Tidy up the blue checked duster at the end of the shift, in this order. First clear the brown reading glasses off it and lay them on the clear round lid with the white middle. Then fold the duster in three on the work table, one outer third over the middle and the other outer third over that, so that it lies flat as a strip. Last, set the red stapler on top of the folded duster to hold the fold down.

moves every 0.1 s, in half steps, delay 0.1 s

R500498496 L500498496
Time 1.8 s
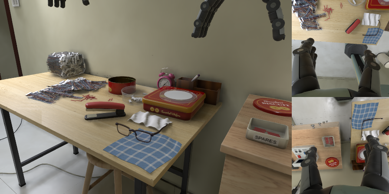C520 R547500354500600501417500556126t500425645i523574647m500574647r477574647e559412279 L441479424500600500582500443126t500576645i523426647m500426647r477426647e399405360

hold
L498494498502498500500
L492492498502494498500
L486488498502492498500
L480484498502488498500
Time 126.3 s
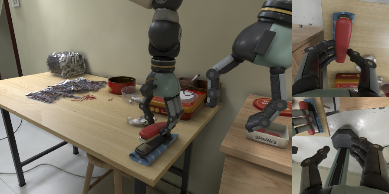C520 R542533330474596505579524444056t500462645i523536646m500536647r477536646e588440260 L513560369499600500417500555030t500526644i523479647m500479646r477483646e447458379

L498508500e502502500
L498510498e506504498
L496512498
L498494500500500500500
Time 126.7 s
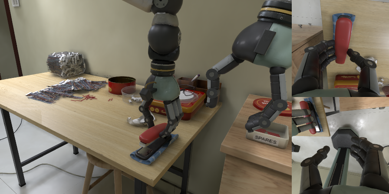C520 R542533330474596505579524444056t500462645i523536646m500536647r477536646e588440260 L513562368500600500417500555030t500526644i523479647m500479646r477483645e447459379

hold
hold
hold
hold
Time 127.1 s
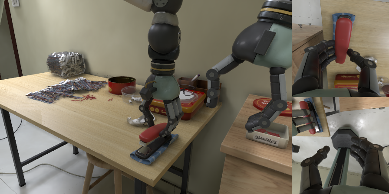C520 R542533330474596505579524444056t500462645i523536646m500536647r477536646e588440260 L513561369500600500417500555030t500526644i523479647m500479646r477483646e447458379

hold
Lt500487496i500510497m500509497r500504499
Lt500499500i500501500m500501500r500501500
Lt500501500i500499500m500499500r500499500
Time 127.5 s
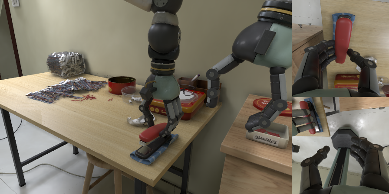C520 R542533330474596505579524444056t500462645i523536646m500536647r477536646e588440260 L513561369500600500417500555030t500526644i523479647m500479646r477483646e447458379

hold
Lt500500499i500499500m500499500r500498500
Li500499500m500499500
Lt500504500i500496500m500496500r500495500
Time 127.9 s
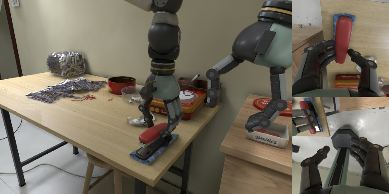C520 R542533330474596505579524444056t500462645i523536646m500536647r477536646e588440260 L513561369500600500417500555034t500528644i523477647m500477647r477482646e447458379

Lt500509501i500490500m500490500r500488501
Lt500511501i500489500m500489500r500485501
Lt500508501
Lt500503500r500493500
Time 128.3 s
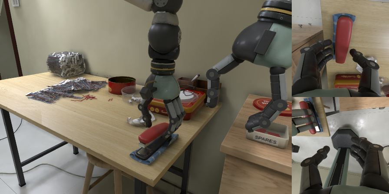C520 R542533330474596505579524444056t500462645i523536646m500536647r477536646e588440260 L513561369500600500417500555051t500536645i523468647m500468647r477470647e447458379

hold
Lt500499500
hold
Lt500499500
